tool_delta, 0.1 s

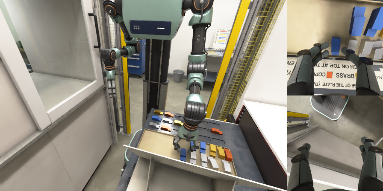R -205 428 793, 0 100 0, 22 0 -98, 126, tips 0 -75 146, 12 74 147, -12 74 147. L 209 554 426, 0 100 0, 96 0 -27, 31, tips 0 25 146, 12 -24 147, -12 -24 146. Base. Camera 620, 1 51 86, 100 -2 0

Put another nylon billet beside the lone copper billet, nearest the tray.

R500500500500500500500t500500500i500500500m500500500 L501501508500500500500t500499499i500501500m500500500 B500500500
